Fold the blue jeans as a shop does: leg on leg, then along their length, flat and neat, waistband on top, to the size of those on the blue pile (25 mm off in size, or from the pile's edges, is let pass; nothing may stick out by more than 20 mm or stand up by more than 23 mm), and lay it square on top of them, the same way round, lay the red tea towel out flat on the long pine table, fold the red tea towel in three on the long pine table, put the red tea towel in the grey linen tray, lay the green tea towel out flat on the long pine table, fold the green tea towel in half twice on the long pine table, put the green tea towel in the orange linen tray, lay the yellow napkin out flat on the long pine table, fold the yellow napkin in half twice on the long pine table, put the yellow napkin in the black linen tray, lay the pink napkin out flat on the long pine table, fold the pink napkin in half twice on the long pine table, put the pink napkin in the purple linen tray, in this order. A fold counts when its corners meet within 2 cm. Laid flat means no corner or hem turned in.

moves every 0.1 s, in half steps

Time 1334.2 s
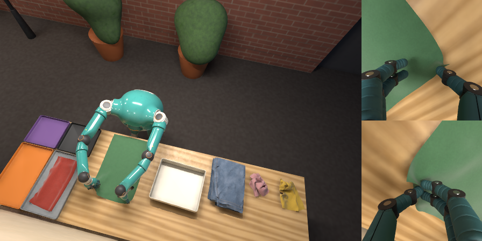C561 R359907324504600492585501553000t500494645i512506645m488504646e337859401 L419908307497600499552500415051t500535645i512467647m488467647e461857371

L497510497501500496500
L501516498
L503522497
L503522495
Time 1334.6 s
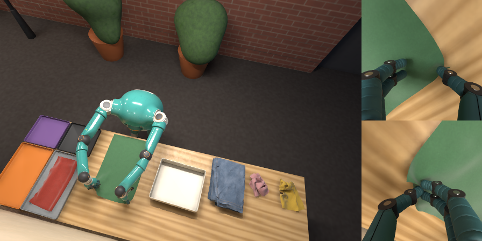C561 R359907324504600492585501553000t500494645i512506645m488504646e337859401 L419912307499600499552500415053t500535645i512466647m488466647e457858372

L501514496
L500506498
L500502500
hold
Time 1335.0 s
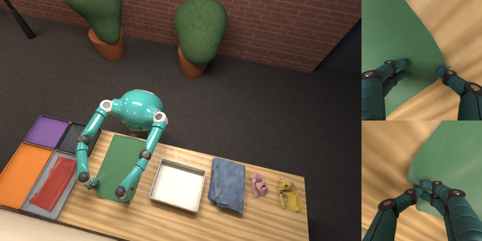C561 R359907324504600492585501553000t500494645i512506645m488504646e337859401 L419914306499600499552500415053t500535645i512466647m488466647e456858372

hold
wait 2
L500504500
L500506500
L500508500
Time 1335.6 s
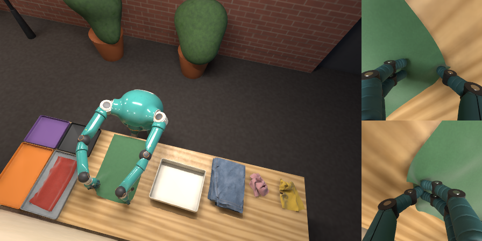C561 R359907324504600492585501553000t500494645i512506645m488504646e337859401 L419914306499600499552500415053t500535645i512466647m488466647e456859372

L498508500
L498508500
L500508500
Li500499500
R500500498
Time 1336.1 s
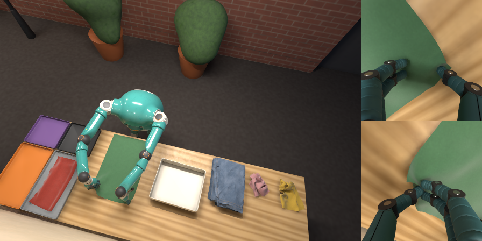C561 R359907324504600492585501553000t500494645i512506645m488504646e337859401 L419915306499600499552500415052t500535645i512467646m488466646e456859372

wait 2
Li500498500
Li500498501m500499500
Lt500496500i500503501m500504500
L499508502t500495500i500504500m500505500
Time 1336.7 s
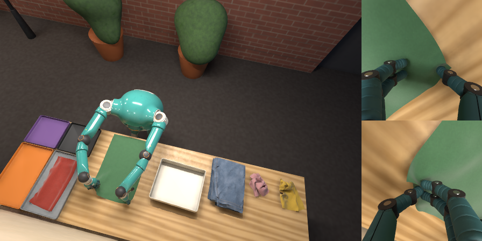C561 R359907324504600492585501553000t500494645i512506645m488504646e338859401 L419915307499600499552500415050t500534645i512467646m488467646e456859372

L496508507i500504500
L494508510t500495500i500505500m500505500
L494508510t500495500m500505500
L494510510i500503501m500504500
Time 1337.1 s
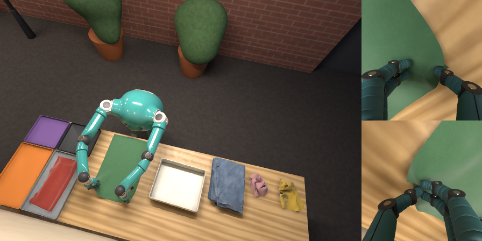C561 R359907324504600492585501553000t500494645i512506645m488504646e338859401 L418915308499600498552499415038t500529645i512474646m488474646e460861371

L492510510502500500500t500495500i500503501m500504500
L493508512i500503501m500504501
L493510512t500496500i500503501m500504501
Lt500496500i500503500m500504500
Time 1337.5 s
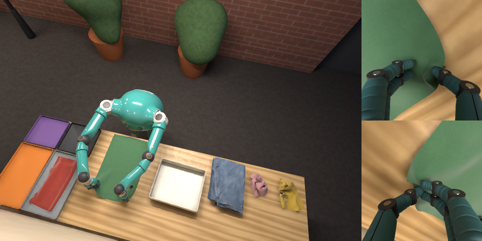C561 R359907324504600492585501553000t500494645i512506645m488504646e338859401 L417915310499600499552499415029t500526645i512480646m488480646e461862371

Lt500496500i500503500m500504500
Lt500496500i500503500m500504500
Lt500496501i500503501
Lt500496501i500503501m500504501
Lt500496500i500503500m500504500
L502510501t500495500i500505500m500505500
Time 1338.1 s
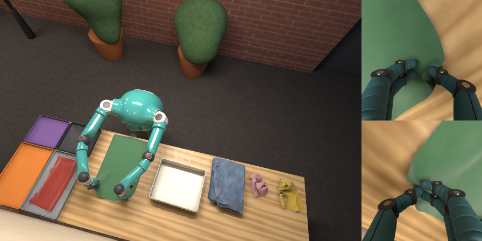C561 R359907324504600492585501553000t500494645i512506645m488504646e338859401 L416915310499600499552499415019t500520646i512484646m488485647e461862371

Lt500494500m500505500
Li500504500m500505500
Lt500495500i500504500m500505500
Lt500495500i500504500m500506500
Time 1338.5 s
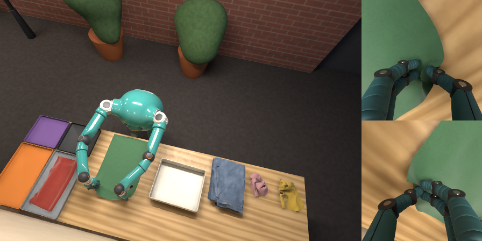C561 R359907324504600492585501553000t500494645i512506645m488504646e338859401 L417915310499600499552499415009t500515646i512488646m488489647e462862371

Lt500495500i500504500m500506500
Lt500495500i500505500m500506500
L502508500t500495500i500505500m500506500
Lt500495500i500505500m500506499
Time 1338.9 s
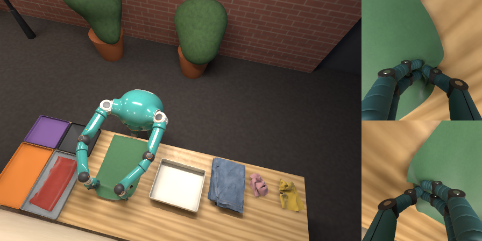C561 R359907324504600492585501553000t500494645i512506645m488504646e338859401 L416915311499600499552500415000t500510646i512493647m488494647e462862371

L502510500t500495500i500505500m500502499
Lt500499500i500505500
Lt500494497i500504498m500507497
Lt500484492i500512494m500515493
Lt500475486i500518490m500522489
Lt500473484i500520489m500523488
Li500519489m500523488
L502508500
hold
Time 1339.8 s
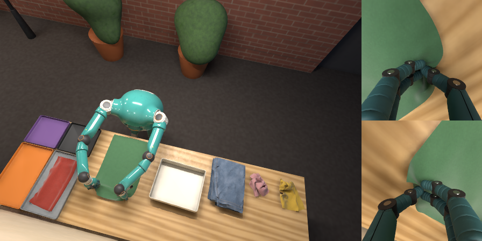C561 R359907324504600492585501553000t500494645i512506645m488504646e338859401 L417915310499600499552500415000t500507645i512499646m488496647e462862371

Li500517490
hold
L500506500
L500496502
L501486504
L501476504
L501470504
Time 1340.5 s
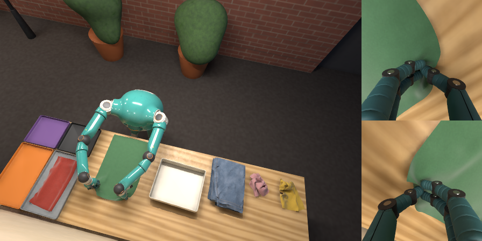C561 R359907324504600492585501553000t500494645i512506645m488504646e338859401 L417912311499600499552500415000t500507645i512499645m488496647e463861371

L503470503
L503474503
hold
L500496500
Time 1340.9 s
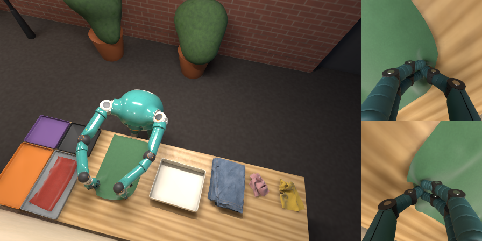C561 R359907324504600492585501553000t500494645i512506645m488504646e338859401 L417907312499600499552500415000t500506645i512499645m488496647e464858370

hold
hold
hold
hold
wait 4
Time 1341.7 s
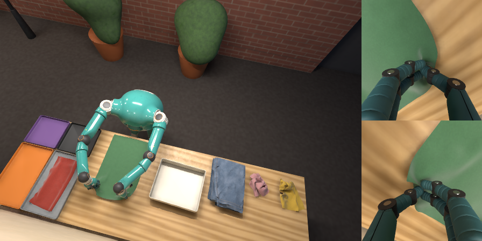C561 R359907324504600492585501553000t500494645i512506645m488504646e338859401 L417907312499600499552500415000t500506645i512499645m488496647e463858370

hold
hold
hold
hold
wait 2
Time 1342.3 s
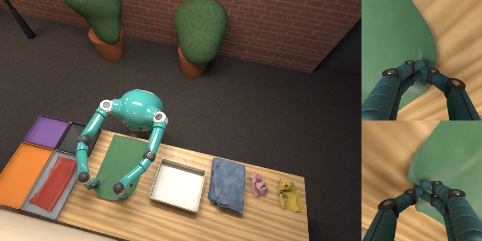C561 R359907324504600492585501553000t500494645i512506645m488504646e338859401 L417907312499600499552500415000t500506645i512499645m488496647e463858370

hold
hold
hold
hold
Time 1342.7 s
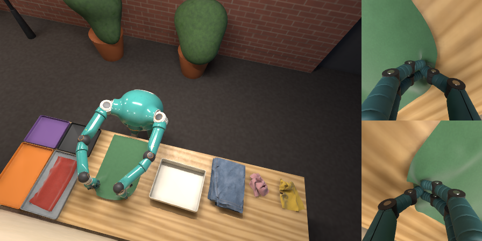C561 R359907324504600492585501553000t500494645i512506645m488504646e338859401 L417907312499600499552500415000t500506645i512499645m488496647e463858370

hold
hold
hold
hold
hold
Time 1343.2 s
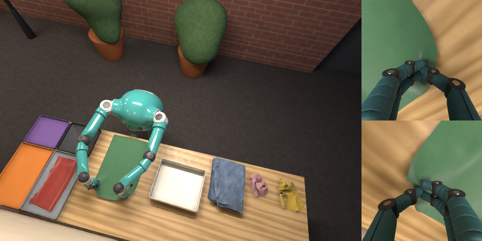C561 R359907324504600492585501553000t500494645i512506645m488504646e338859401 L417907312499600499552500415000t500506645i512499645m488497647e463858370

hold
hold
hold
hold
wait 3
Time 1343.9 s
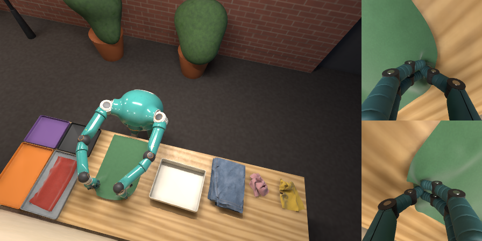C561 R359907324504600492585501553000t500494645i512506645m488504646e338859401 L417907312499600499552500415000t500506645i512499645m488497647e463858370

hold
hold
hold
hold
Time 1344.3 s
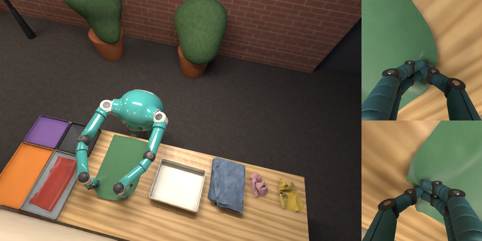C561 R359907324504600492585501553000t500494645i512506645m488504646e338859401 L417907312499600499552500415000t500506645i512499645m488497647e463858370

R501496504501496498500 L500494502500502502500
R504488507501494496500 L503486505501506504500
R505478511499490494500 L508478508500510508500
R506468515498484490500 L511470512501514512500
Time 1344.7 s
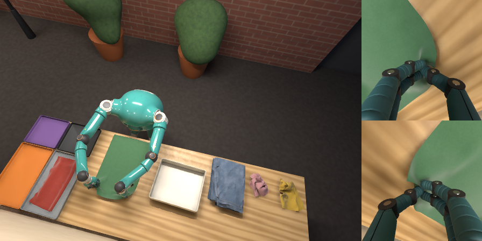C561 R360904326508599492582498558000t500494645i512506645m488504646e336858401 L418904313495600499547502412000t500506645i512499645m488497647e468858369

R507462519499480488500 L514464517504518516500
R506458523499478486500 L515460521504522518500
R504458526499478486500 L516458523503522520500
R502460526498478484500 L514458523501522520500t500476485
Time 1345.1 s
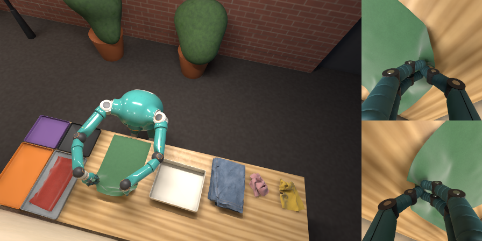C561 R361895331519598493571491570000t500494645i512506645m488504646e330856404 L421895318481598503532509406000t500506645i512499645m488496647e479858368

R504464526496478484500 L512462524500522518500
R504466526492478485500 L510464524498520519500
R504468526487480487500m500481490 L510468524494520520500
R506468525482482486500 L510470524491518521500
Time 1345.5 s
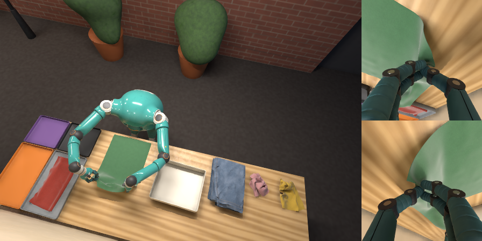C561 R362887337531595489558491581000t500494645i512506645m488504646e322856409 L423887323468595503516509402000t500506645i512500645m488496647e490859369

R505470528482482486500 L508472525489518521500
R503472528482482486500 L508472527489518521500
R503474528480482486500 L510476526491518521500
R503474530480482486500 L510478526491518521500
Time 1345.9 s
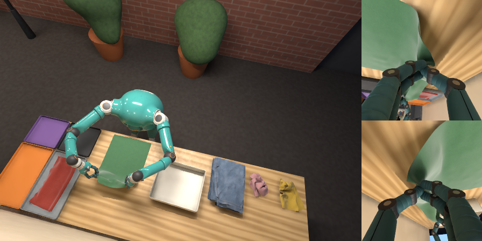C561 R364881343542589480546498589000t500494645i512506645m488504646e313859416 L424881329454589500502502400000t500506645i512500645m488496647e502862371

R503478530482482486500 L509478529491518521500
R505480528482482486500 L509478529491518521500
R503482528482482486500 L508480527489518521500
R503484530483482488500 L507482527489518521500
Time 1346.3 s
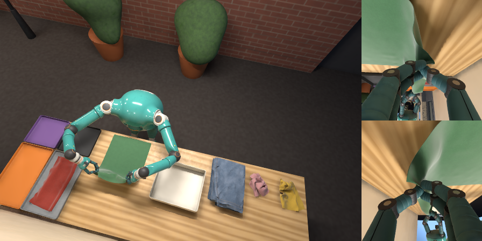C561 R364876349554581475534507594000t500494645i512506645m488504646e306862423 L426877335441580500489492401000t500506645i512499645m488497647e511866374

R502486526483484488500 L506484525492518516500
R503488520485486489500 L505488519493514514500
R501492514490490492500 L503492514495510512500
R500496510495494495500 L504496509496506507500
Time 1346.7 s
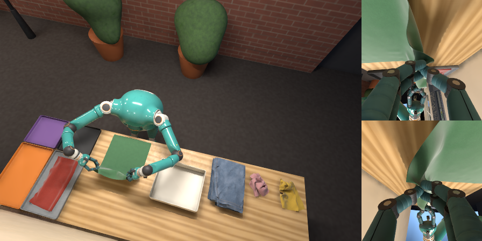C561 R365874353561574473526514596000t500494645i512506645m488504646e301865429 L427874339433574502481485403000t500506645i512499645m488497647e516869377

L503498503499504504500
hold
hold
hold
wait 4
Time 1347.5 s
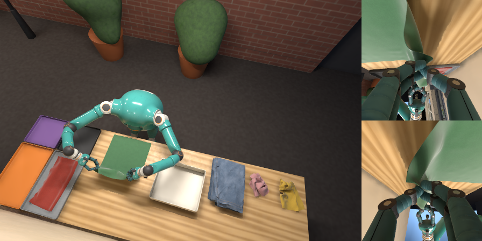C561 R365874353562574473526514596000t500494645i512506645m488504646e301865430 L427874339432574503480485403000t500506645i512499645m488497647e517869377

R500502500 L500502500
Re500500502 Le499502502
R500502500e501496504 Le501498504
Re499490506 Le504490507
